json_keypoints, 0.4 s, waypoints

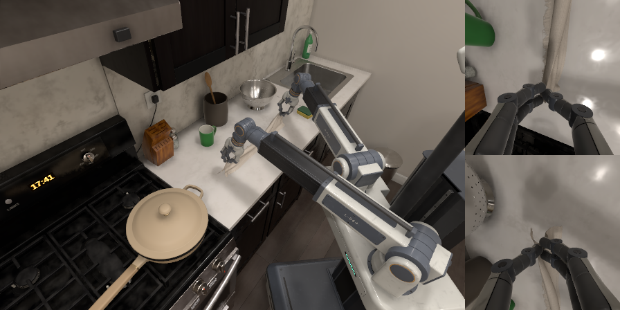R 176 -748 107, 22 -22 -95, -67 68 -30, 0, tips 0 -8 146, 12 3 147, -12 3 147. L 523 -396 107, 24 -24 -94, -67 66 -35, 0, tips 0 7 146, 12 -3 147, -12 -5 147. Camera 610 447 952, -9 -71 -69, -99 11 2
{"right": {"points": [150.0, -721.9, 221.4, 182.5, -754.6, 110.2, 169.1, -741.0, 104.1], "thumb": [0.0, -8.1, 145.8], "index": [11.5, 3.3, 147.1], "middle": [-11.5, 3.1, 147.1]}, "left": {"points": [493.7, -366.8, 219.2, 516.4, -389.5, 103.1, 529.7, -402.7, 110.0], "thumb": [0.0, 7.4, 146.0], "index": [11.5, -3.0, 147.0], "middle": [-11.5, -5.1, 147.2]}}

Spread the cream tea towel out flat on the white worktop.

{"right": {"points": [151.4, -723.4, 233.4, 197.5, -770.2, 132.5, 185.1, -757.7, 123.0], "thumb": [0.0, 0.1, 142.4], "index": [11.5, -4.0, 143.9], "middle": [-11.5, -4.0, 143.9]}, "left": {"points": [499.9, -372.7, 231.4, 536.9, -409.8, 123.0, 549.1, -422.0, 133.2], "thumb": [0.0, -1.1, 142.4], "index": [11.5, 3.4, 144.0], "middle": [-11.5, 1.8, 144.0]}}
